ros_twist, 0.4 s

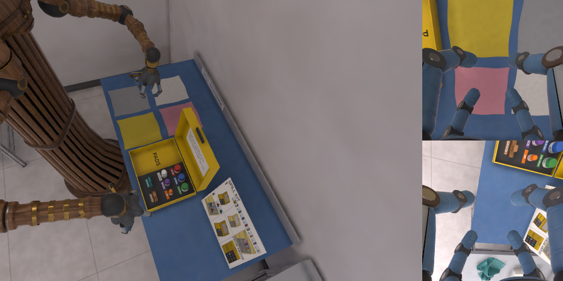R 541 -574 1243, 7 16 -98, 99 -10 5, 79, tips 0 -49 179, 50 0 179, 0 49 179, -50 0 179. L 458 191 1139, -18 -10 -98, -94 30 14, 69, tips 0 45 179, 44 0 179, 0 -44 179, -44 0 179. Base. Camera 765 -836 2392, 7 50 -86, 99 5 11

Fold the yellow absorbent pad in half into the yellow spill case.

right_twist: {linear: {x: 0.006, y: -0.002, z: -0.003}, angular: {x: 0.00, y: 0.00, z: 0.00}}
right_gripper: {position: 0.079}
right_thumb: {thumb_x: 0.000, thumb_y: 0.000, thumb_z: 0.000}
right_index: {index_x: 0.000, index_y: 0.000, index_z: 0.000}
right_middle: {middle_x: 0.000, middle_y: 0.000, middle_z: 0.000}
right_ring: {ring_x: 0.000, ring_y: 0.000, ring_z: 0.000}
left_twist: {linear: {x: 0.005, y: -0.002, z: -0.002}, angular: {x: 0.00, y: 0.00, z: 0.00}}
left_gripper: {position: 0.069}
left_thumb: {thumb_x: 0.000, thumb_y: 0.000, thumb_z: 0.000}
left_index: {index_x: 0.000, index_y: 0.000, index_z: 0.000}
left_middle: {middle_x: 0.000, middle_y: 0.000, middle_z: 0.000}
left_ring: {ring_x: 0.000, ring_y: 0.000, ring_z: 0.000}
cmd_vel: {linear: {x: -0.034, y: 0.021}, angular: {z: -0.044}}
